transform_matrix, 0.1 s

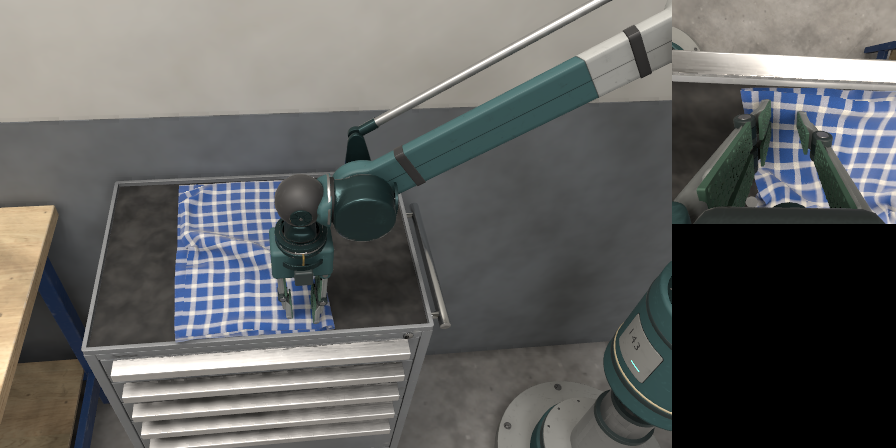R 920 -42 26, -1 0 -100, 100 2 -1, 39. Camera 963 621 1014, -10 -66 -74, -99 11 4
matrix: -0.022 1.000 -0.006 0.920 1.000 0.022 -0.002 -0.042 -0.002 -0.006 -1.000 0.026; gripper: 0.039

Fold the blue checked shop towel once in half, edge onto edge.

matrix: -0.021 1.000 -0.004 0.921 1.000 0.021 -0.001 -0.042 -0.001 -0.004 -1.000 0.035
